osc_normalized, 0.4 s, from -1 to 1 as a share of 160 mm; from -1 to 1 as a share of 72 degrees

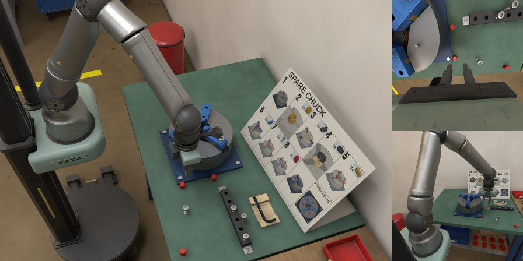R 354 -317 125, 0 0 -100, -1 -100 0, 25. Base. Camera 155 -967 1140, 21 59 -78, 95 -31 1

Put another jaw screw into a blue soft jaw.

[-0.150, -0.427, -0.257, 0.004, 0.000, -0.006, 0.52, 0.000, 0.000, 0.000]
